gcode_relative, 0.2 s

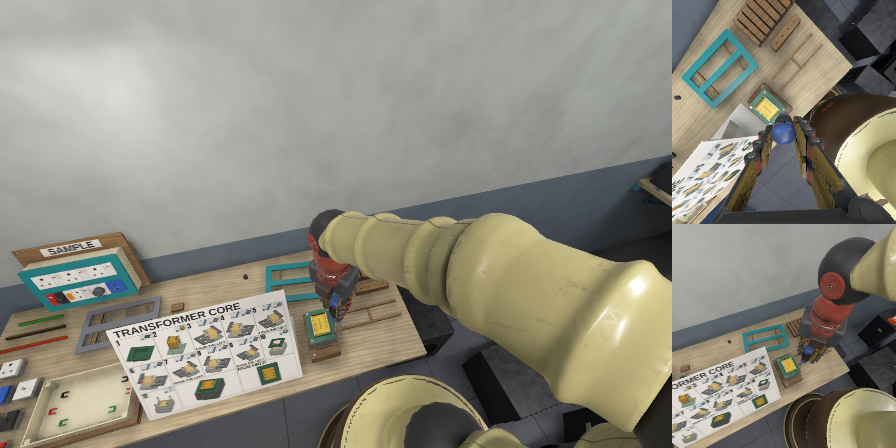R 339 111 1051, 1 0 -100, -69 -73 0, 31. Base. Camera 49 175 1687, 64 -15 -75, -22 -97 0

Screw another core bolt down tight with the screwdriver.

G91 G1 X0.0 Y1.2 Z-0.7 A0.0 B0.0 C0.0 S25.5
